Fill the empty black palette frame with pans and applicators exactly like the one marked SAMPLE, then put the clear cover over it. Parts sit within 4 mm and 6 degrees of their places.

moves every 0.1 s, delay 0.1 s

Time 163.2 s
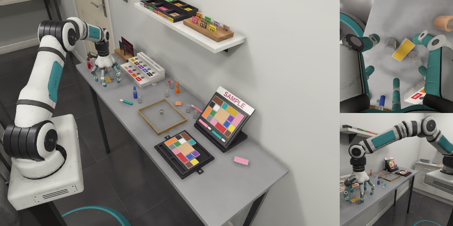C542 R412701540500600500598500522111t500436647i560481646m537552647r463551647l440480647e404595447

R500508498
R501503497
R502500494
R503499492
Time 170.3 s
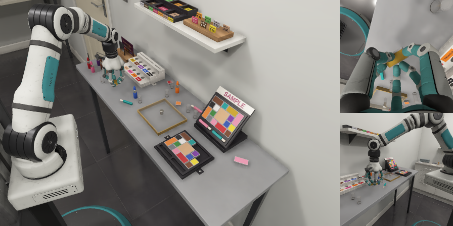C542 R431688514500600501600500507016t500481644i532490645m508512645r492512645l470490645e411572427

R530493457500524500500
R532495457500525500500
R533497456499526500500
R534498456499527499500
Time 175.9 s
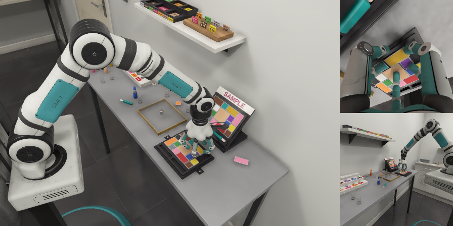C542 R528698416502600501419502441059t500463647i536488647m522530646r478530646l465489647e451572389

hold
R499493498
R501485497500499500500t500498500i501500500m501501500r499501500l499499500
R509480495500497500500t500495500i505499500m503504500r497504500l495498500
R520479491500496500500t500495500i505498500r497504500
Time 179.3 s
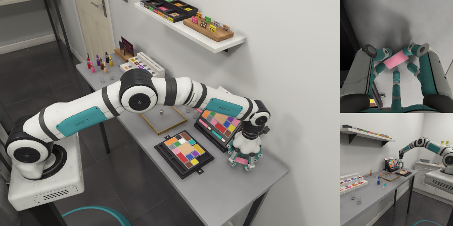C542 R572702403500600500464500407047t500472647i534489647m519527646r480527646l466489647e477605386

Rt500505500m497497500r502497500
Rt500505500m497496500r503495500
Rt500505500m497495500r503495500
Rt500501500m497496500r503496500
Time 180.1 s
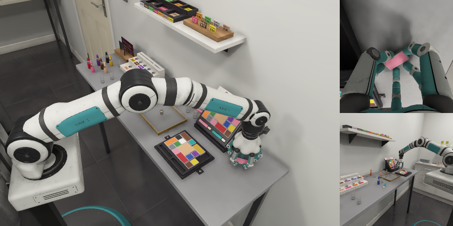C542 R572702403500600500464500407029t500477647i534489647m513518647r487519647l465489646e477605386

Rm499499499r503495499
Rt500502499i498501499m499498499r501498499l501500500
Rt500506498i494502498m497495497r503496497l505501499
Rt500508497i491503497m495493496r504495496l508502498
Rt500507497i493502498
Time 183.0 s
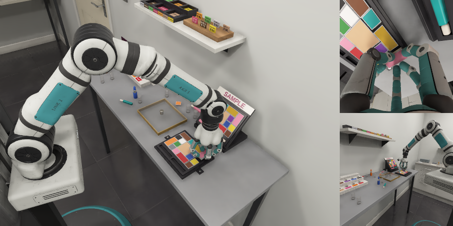C542 R535694405500600500559500420017t500482645i530490645m508513645r492513644l469490646e454573385

R499504498499499498500t500501500m499497499r500498500l503501499
R499507497499497496500i497501499m500498499r500499500
R498507498l502501499
R498504499i498501499
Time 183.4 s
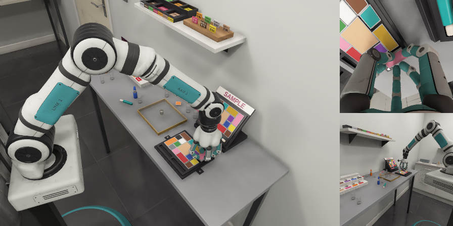C542 R535696405503600499561497421016t500481645i530490645m508512644r492512644l469490646e453573385

R495502500m500499500r499500500
R492500501t500501500
R494500501501500502500i498500500
R498501500502500504500t500499500i498500500m500499500l501500500
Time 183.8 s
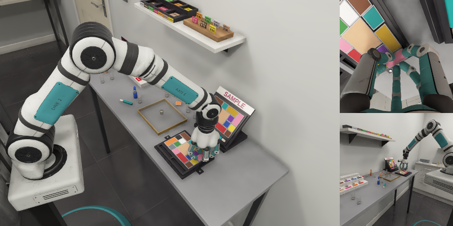C542 R533697405502600500561498421017t500482645i531491646m508513645r491513645l470491645e453573385

R501502498502500504500
R501501498t500499500
R501500498t500496500i499500499m504504500r497504501l499499500
R500499499t500489501i502499500m509511501r492511502l497499501
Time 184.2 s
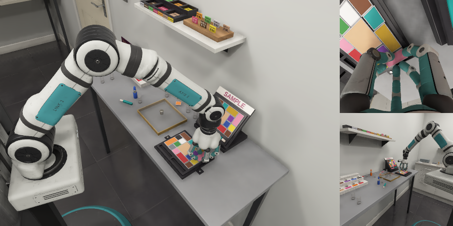C542 R533698405499600501561502421018t500480645i530491646m509513645r490513645l470490645e455574385

Rt500484501i504498501m512516502r489516502l496498501
Rt500487501i504498501m510514502r490513501
hold
Rm503504500
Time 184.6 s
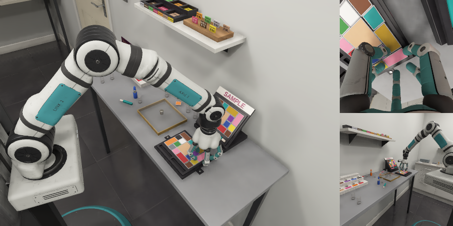C542 R533698405499600501561502421054t500465646i534489647m520528647r480528646l466489646e455574385

hold
hold
hold
R499492501
R497485505500499500500t500502500i498501500m499499500r501499500l501501500
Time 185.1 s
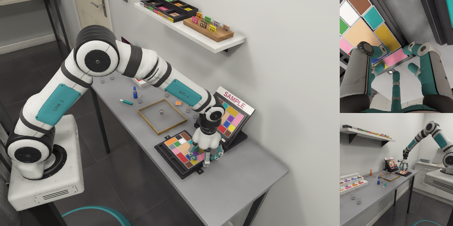C542 R533697405499600501561502421056t500464647i534489647m521529647r479529646l466489646e454574385

R494481516500497500500t500505500i495502500m497496500r503496500l504502500
R490481527500496500500t500508500i492503500m495493500r505494500l507503500
R485483538500495500500t500510500i490503500m494491500r506492500l510503500
R480487545500493500500t500502499i497501499m499498499r501498499l502500499
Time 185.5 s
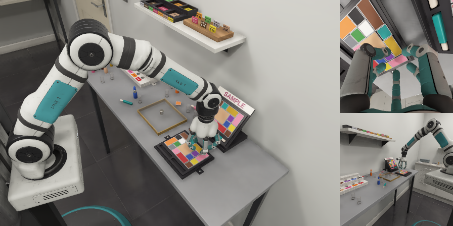C542 R529689417499600501566502425042t500472647i528491647m517524647r483524646l472491646e449570389

R480491548500492500500t500503499i495502498m497496498r503496498l505501498
R482494547500493501500t500502500i498501500m499498500r501499500l501500500
R483496548500493501500i497501501m498498501r502498501l502501501
R484497550500493501500t500503501m498498501l502501501
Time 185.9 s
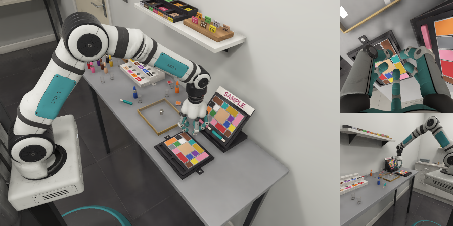C542 R521687439498600500574501433036t500475646i524493646m515521646r484521646l475492646e446570397

R483498549500493501500r502497500l503501500
R483500548500492500500t500503499i495501498m497496498r502496498l504501498
R483501548499493500500t500501500i499500500m499499500r500499500l500500501
R483501548500493501500r500500501l501500501
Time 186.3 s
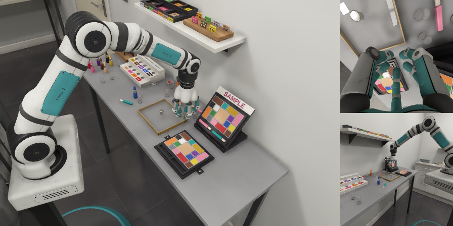C542 R514687461498600498581501442029t500478646i520493646m513518646r486518645l478493645e444574408

R484503548500493501500m501501501
R486506548500492501500
R493509549500491501500
R502511549500490500500
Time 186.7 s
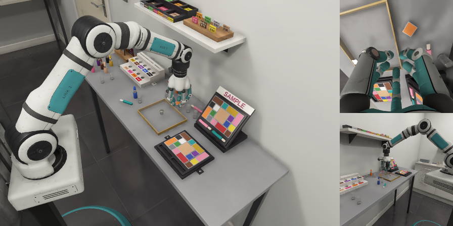C542 R508690483496600497588502452030t500477647i521493647m513519647r486519647l478492647e445583420

R514511543501490500500
R523509533501492501500
R525504517501499500500
R523500502501505499500
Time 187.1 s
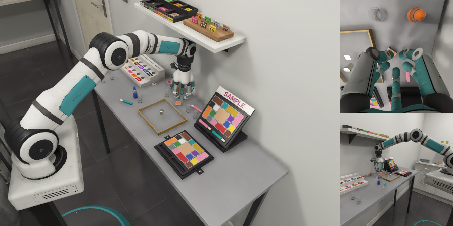C542 R516694498496600496592502461030t500477647i521493647m513519647r486519647l478493647e452601429

R520497491500511499500
R516497485500514499500
R511496484500513499500
R507496485500512499500
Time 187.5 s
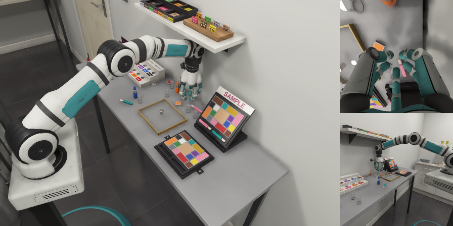C542 R524693493496600496583501445030t500477647i521493647m513519647r486519647l478493647e455603427

R504496489500509500500
R502497493500505500500
R501498496
R500498498500501500500
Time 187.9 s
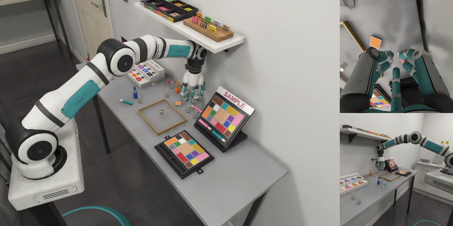C542 R525692490496600497578501438030t500477647i521493647m513519647r486519647l478493647e456601425

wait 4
R499499498
hold
hold
hold
R499503498
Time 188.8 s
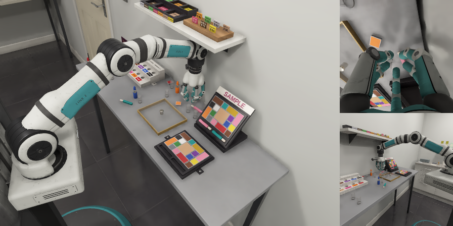C542 R525692490496600497578501437030t500477647i521493647m513519647r486519647l478493647e456602425

R499509498
R500514498
R501516498
R500514499
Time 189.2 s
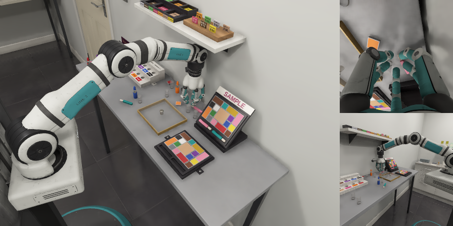C542 R526698490496600497578501437030t500477647i521493647m513519647r486519647l478493647e457604426

R499511499
R498509500
R499506500
hold
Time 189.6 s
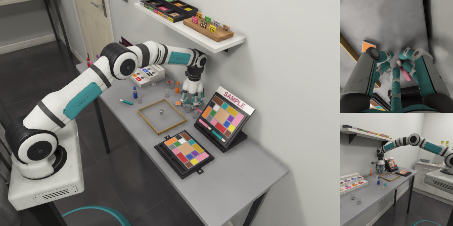C542 R525703490496600497578501437030t500477647i521493647m513519647r486519647l478493647e457606427

hold
Rt500502500i498501500m499499500r502498500l502501500
Rt500505500i495502500m497496500r504495500l505502500
Rt500505500l505502500
Rt500505500i495502500m497496500r504495500l505502500
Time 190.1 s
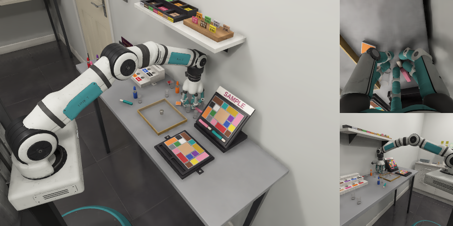C542 R525703490496600497578501437026t500480647i519494647m513517647r487517647l481493647e457606427

Rt500505500i494502500m500501500r505495499l506502500
Rt500505500i495501500r505494499l506502500
Rt500505499i494502499r506494498l506502499
Rt500505500i494502499r505495499l506502499
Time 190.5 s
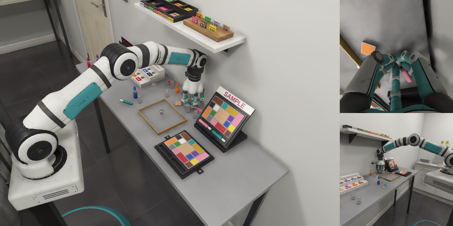C542 R525703490496600497578501437018t500486647i514496647m513516647r490512648l487496647e457606427

Rt500505500i499500499r505495499l506502500
Rt500505500i499500499r506494499
Rt500506499r507492500l508502501
Rt500503498i495501498m497498498r507492498l508502499
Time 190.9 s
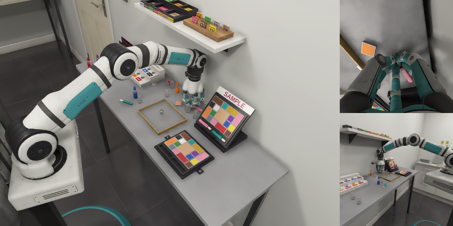C542 R525703490496600497578501437014t500490648i514496648m514517647r491510650l490497649e457606427

Rt500506496i490503495m494494496r508491492l510503493
Rt500507495i489503494m493493495r508491490l511503490
Rm494494496l510503491
hold
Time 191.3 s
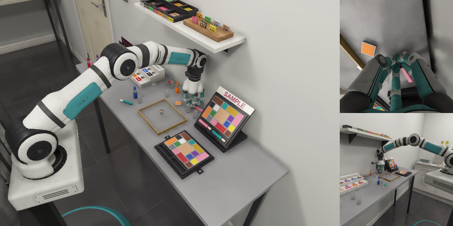C542 R526703490496600497578501437010t500491646i512496647m512514645r492510649l491498648e457606427

R498499498m495496498l510502494
hold
R499500499
hold
